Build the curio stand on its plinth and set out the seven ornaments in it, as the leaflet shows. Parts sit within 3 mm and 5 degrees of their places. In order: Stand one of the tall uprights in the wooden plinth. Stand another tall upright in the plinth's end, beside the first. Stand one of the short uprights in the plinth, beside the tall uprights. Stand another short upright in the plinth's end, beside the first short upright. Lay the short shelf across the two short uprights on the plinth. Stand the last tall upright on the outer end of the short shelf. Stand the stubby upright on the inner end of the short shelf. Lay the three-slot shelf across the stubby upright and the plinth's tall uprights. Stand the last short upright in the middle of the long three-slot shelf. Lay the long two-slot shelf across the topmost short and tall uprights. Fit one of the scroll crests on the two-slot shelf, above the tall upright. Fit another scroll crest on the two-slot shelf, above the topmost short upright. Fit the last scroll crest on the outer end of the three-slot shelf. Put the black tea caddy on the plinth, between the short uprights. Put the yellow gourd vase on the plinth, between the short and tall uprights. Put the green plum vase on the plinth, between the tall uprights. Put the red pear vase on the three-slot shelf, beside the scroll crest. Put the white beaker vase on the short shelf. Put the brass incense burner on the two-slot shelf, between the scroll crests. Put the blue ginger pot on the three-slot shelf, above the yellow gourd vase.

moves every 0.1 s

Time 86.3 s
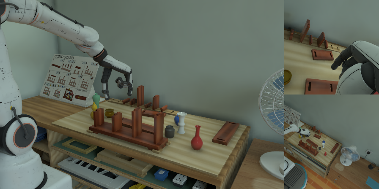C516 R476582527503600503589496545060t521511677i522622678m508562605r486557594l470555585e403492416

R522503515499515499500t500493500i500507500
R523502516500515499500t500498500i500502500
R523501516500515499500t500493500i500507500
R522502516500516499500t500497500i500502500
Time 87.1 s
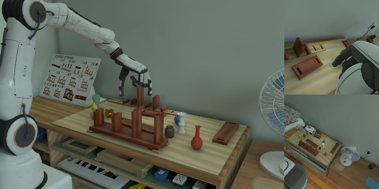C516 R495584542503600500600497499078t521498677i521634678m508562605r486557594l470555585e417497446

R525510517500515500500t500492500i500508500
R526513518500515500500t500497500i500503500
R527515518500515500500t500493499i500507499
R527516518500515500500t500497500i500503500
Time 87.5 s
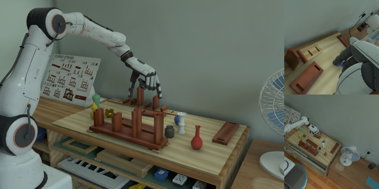C516 R506590550502600499597498476089t521491677i521642678m508562605r486557594l470555585e426506463

R524517516501514499500t500493498i500507498
R520520514501512499500i500504499
R513523509501507500500
R506524503500502500500
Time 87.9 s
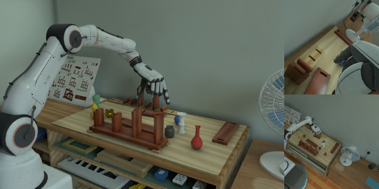C516 R515599556501600499591499459099t521484675i521648676m508562605r486557594l470555585e434518476

R501517500
R500512499
R500505499
hold
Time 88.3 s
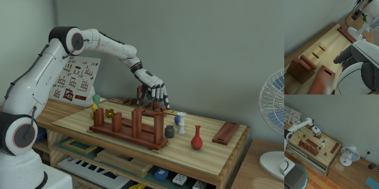C516 R515605556501600499591498460099t521484675i521647677m508562605r486557594l470555585e435519477

hold
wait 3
R499499498
hold
hold
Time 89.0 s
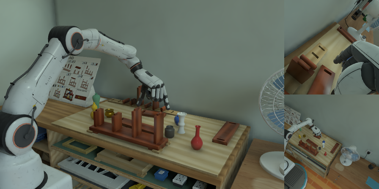C516 R515605556502600499591498460098t521484675i521647677m508562605r486557594l470555585e435519476

hold
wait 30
R500501499
R500504499501500500500
R500505498
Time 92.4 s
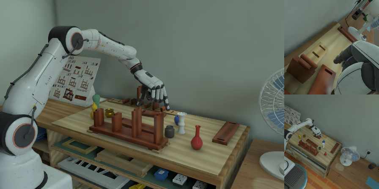C516 R515606556501600499592499460098t521484675i521647677m508562605r486557594l470555585e435519476

R500504498
R500504499
R500505499
R500505499
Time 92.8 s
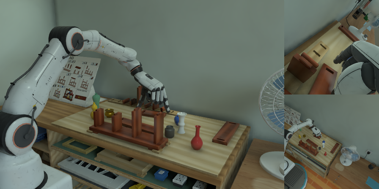C516 R515609556501600500591499460098t521484675i521647677m508562605r486557594l470555585e435519477

R500505499501500499500
R500505499
R499504499
R500504499
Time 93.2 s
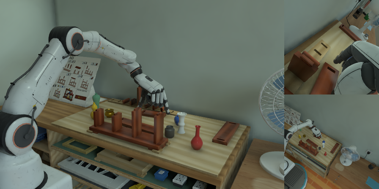C516 R515611556502600500591498460098t521484675i521647677m508562605r486557594l470555585e435519477

R500504499
R500504498
R500503498
R500502499
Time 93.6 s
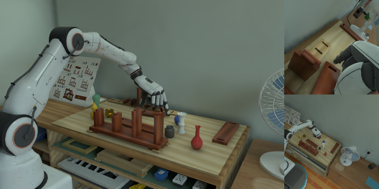C516 R516613556502600500591498460098t521484675i521647677m508562605r486557594l470555585e435519477

R500501500
R499501500
hold
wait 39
R500500499
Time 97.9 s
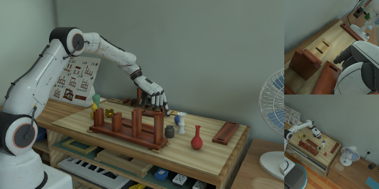C516 R515614556502600500591498460098t521484675i521647677m508562605r486557594l470555585e435520477

R500501498
R500501498
hold
R500499499
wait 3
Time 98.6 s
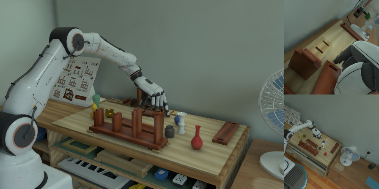C516 R516614556502600500591498460098t521484675i521647677m508562605r486557594l470555585e435520477

Rt500507502i500496501
Rt500508502i500495501
Ri500495501
Rt500500501i500502499
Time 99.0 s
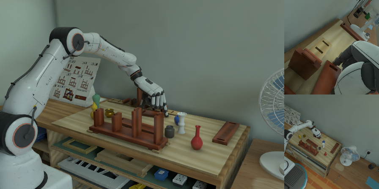C516 R516614556502600500591498460090t521489676i521638679m508562605r486557594l470555585e435520477

Rt500513504i500492502m500500498r500500498l501501498
R499500499t501527505i501479503m501500495r500500496l501501496
Rt501537505i501469503r500500496
Rm500500495r500500496l501501496
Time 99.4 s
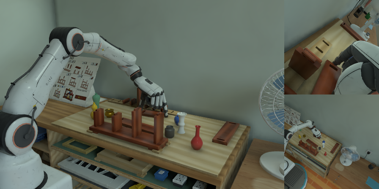C516 R515614556502600501591498460085t521492678i522637679m509562601r486557590l470556581e435520477

Ri501468503m500500496r500500496l501501497
Rm500500496r500500496l500501497
Ri501468503m500500496r500501496l500500497
R500499499m500500496r499501496l500500497
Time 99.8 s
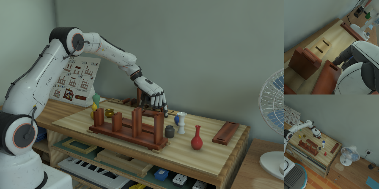C516 R515614556502600501591499460085t521492678i522637680m509562595r486558585l470557577e435520477

R500498499m500500496r499501496l500501497
R500496499m500500496r499501496l500501497
R500493499
R499490499m500501497r500502498l500501498
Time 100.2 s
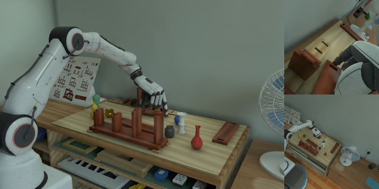C516 R515613556502600500591498460085t521493678i522637680m509562591r486559581l469558573e435519477

R499489499
R499488499
R499489498m500501500r500502499
R499490498
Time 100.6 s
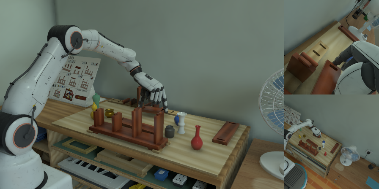C516 R515608555502600501591498460086t521493678i522637680m509563589r486561580l469559572e435518476

R500493499
R500495499
hold
hold
hold
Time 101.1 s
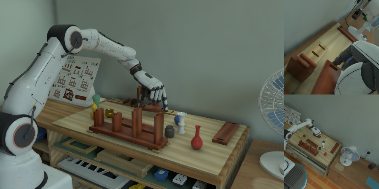C516 R515607555502600500591498460086t521493678i522637680m509564589r486561580l469559572e434517475

R498495498
R495490496
R491482494
R488476493
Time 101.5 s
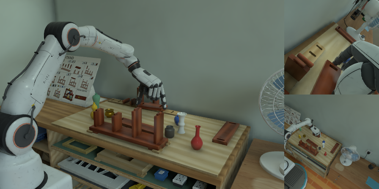C516 R512602554502600501591498460086t521493678i522637680m509564589r486561580l469559572e433515473

R486470492
R484467489
R481468487
R479471486499500501500
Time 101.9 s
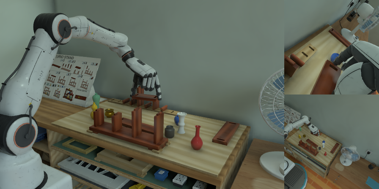C516 R505588549503600501591498460086t521493678i522637680m509564589r486561580l469559572e427508467

R477478483499502501500
R477485479500504501500
R474491476500504501500
R471494474499504501500
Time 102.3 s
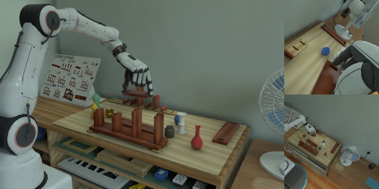C516 R494583540502600501589499455086t521493678i522637680m509564589r486561580l469559572e421502458

R470495473499505501500
R471495472500505501500
R472495471500505501500
R474496471499504501500
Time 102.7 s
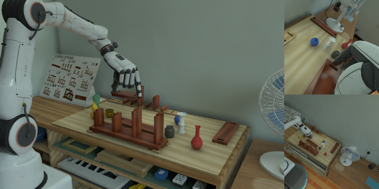C516 R482581529502600502586499449086t521493678i522637680m509564589r486561580l469559572e415497446

R475498470499503502500
R476499469
R477499468499501501500
R478500466
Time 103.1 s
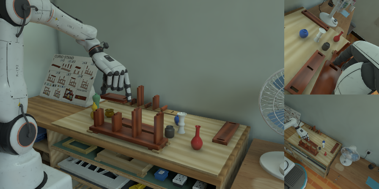C516 R471581515502600502585500448086t521493678i522637680m509564589r486561580l469559572e409493433

R480501465
R482502466
R487508476
R493515487
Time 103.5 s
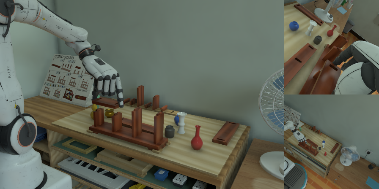C516 R464583503501600502585500447086t521493678i522637680m509564589r486561580l469559572e405492420

R498516496
R500512498
R500506499
hold
